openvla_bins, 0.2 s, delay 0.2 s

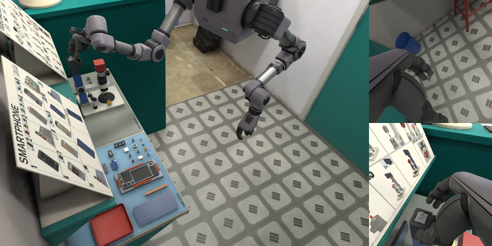R -505 -308 1189, -47 76 45, -48 -65 59, 51, tips 15 14 124, 23 79 125, 5 80 126, -11 41 62, -27 38 57. L 328 42 1386, 27 53 80, 74 -65 18, 79, tips 15 0 124, 25 -93 125, 5 -94 126, -11 -40 66, -27 -38 59. Base. Camera 1857, 5 -68 -73

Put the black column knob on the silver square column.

128 128 128 128 128 128 133 128 128 128 128 128 128 128 128 128 128 128 128 128 128 128 128 128 128 128 128 128 209 128 128 128 128 128 128 128 128 128 128 128 128 128 128 128 128 128 128
